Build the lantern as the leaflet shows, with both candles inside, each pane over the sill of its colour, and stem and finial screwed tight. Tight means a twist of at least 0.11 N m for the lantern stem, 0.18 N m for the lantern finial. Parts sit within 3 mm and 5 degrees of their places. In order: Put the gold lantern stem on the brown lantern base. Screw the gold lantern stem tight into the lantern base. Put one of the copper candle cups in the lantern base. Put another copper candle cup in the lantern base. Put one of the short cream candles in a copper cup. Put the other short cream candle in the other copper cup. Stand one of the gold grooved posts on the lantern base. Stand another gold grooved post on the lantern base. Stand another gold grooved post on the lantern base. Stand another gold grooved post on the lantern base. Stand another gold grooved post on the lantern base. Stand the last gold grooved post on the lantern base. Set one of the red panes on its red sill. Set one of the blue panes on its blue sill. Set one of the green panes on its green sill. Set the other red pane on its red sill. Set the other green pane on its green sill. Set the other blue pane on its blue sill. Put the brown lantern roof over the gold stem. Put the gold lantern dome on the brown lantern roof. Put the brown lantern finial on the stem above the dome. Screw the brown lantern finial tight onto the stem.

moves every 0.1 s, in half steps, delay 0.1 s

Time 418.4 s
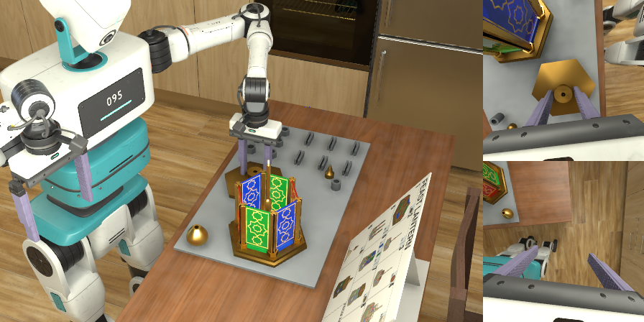C538 R412720482504600504447506415128e352683446 L506775579498600499406499535054e510697657

hold
L498502501500500500490
L498502501500500500490
L498502501500500500490
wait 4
L500494500
L500482500
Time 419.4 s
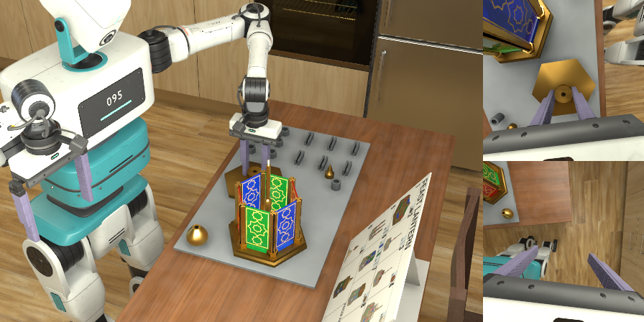C538 R412720482504600505447506415128e352683446 L506775579498600499406499535043e510697657

L500464500
L502448499e497478502
L502436496
L505430496
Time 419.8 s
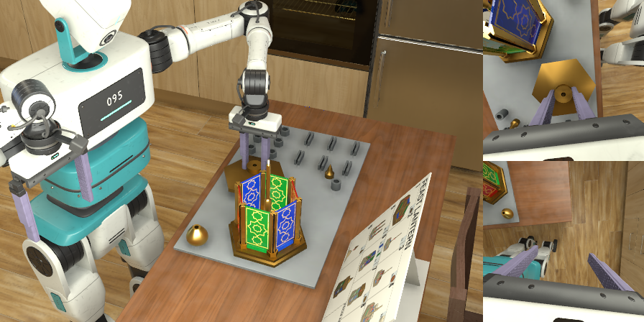C538 R412720482504600504447506415128e352683446 L505768579498600499406499535043e509694658

L508428494
L511430491
L516430488
L519430485
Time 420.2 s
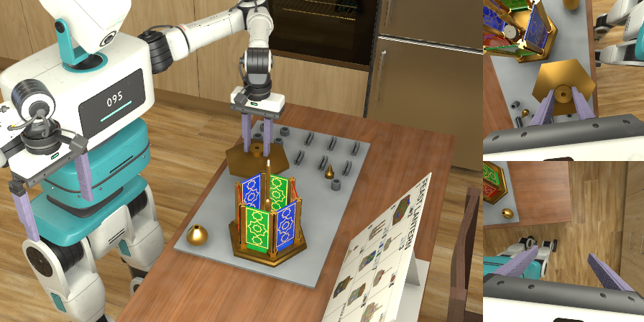C538 R412720482504600504447506415128e352683446 L507754578498600499406499535043e510690656

L519430485
L517430487e506468478
L519430488
L520430487
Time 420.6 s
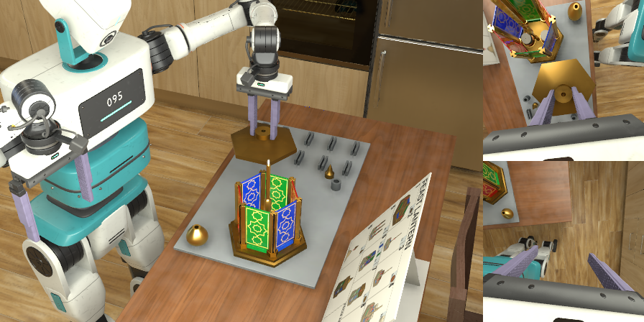C538 R412720482504600504447506415128e352683446 L511737575498600499406498535043e511684652

L520430487
L521428484500502500500
L518432478e499460466
L512440470e495450464
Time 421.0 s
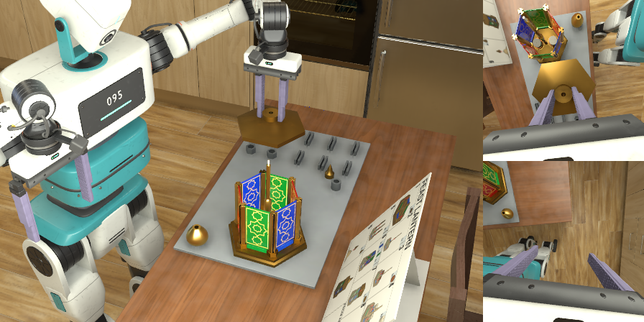C538 R412720482504600504447506415128e352682446 L515723573498600499406498535043e512678646

L507456457
L500472444e498458448
L494486434e494458444
L491490429
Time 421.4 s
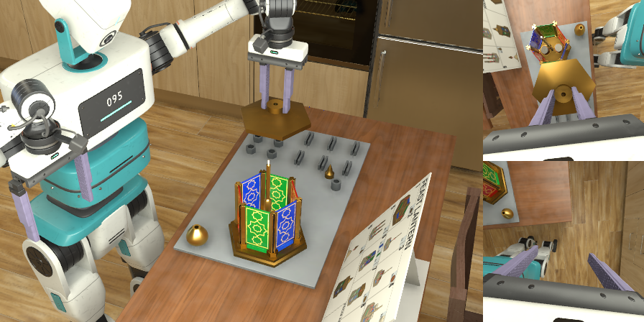C538 R412720482504600504447506415128e352683446 L517711563498600500407498535043e512668636

L488496429
L489500430
L491500429
L491498429
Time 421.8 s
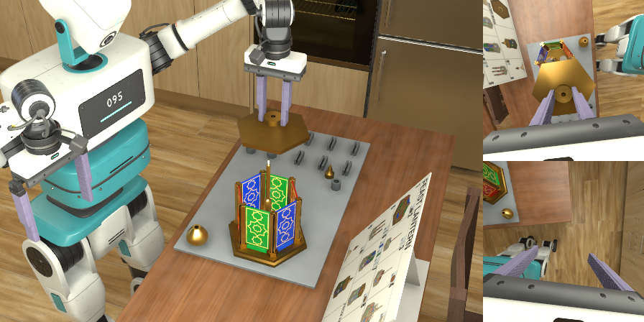C538 R412720482504600504447506415128e353683446 L515710547498600500406498535043e511663622

L492498431e490486435
L491498436499502498500
L491500449
L493504465
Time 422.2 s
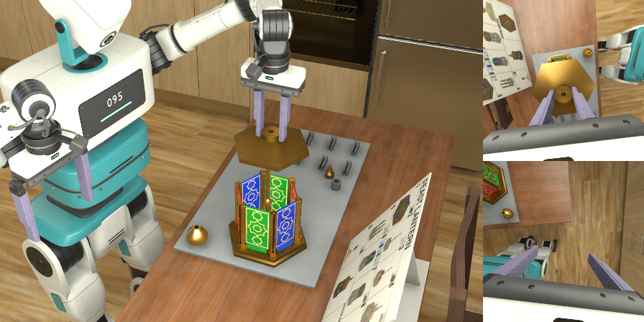C538 R412720482504600504447506415128e353683446 L513710532498600500407498536043e510661608

L497508482
L498510494
L499508498
hold
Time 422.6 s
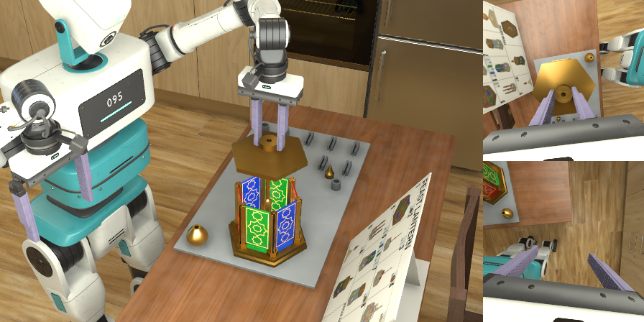C538 R412720482504600504447506415128e353683446 L512712527499600500407499536043e509661603

hold
hold
L500500503
L500504503
L498508501
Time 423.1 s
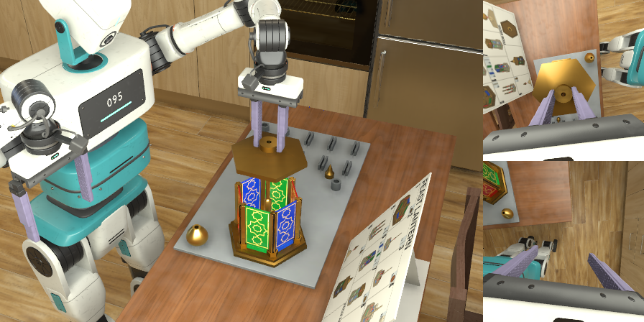C538 R412720482504600505447506415128e353683446 L512713527498600499407499536043e509662603

L500510500
L500512500
L499512498
L499510498
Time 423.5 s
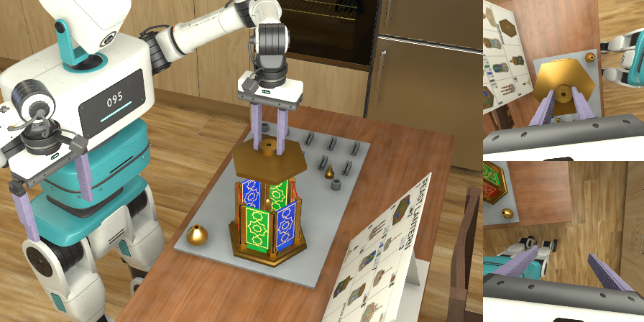C538 R412720482504600505447506415128e353683446 L512715527499600500407499536043e510663604

L500510500
L500510500
L502510499
L502508499
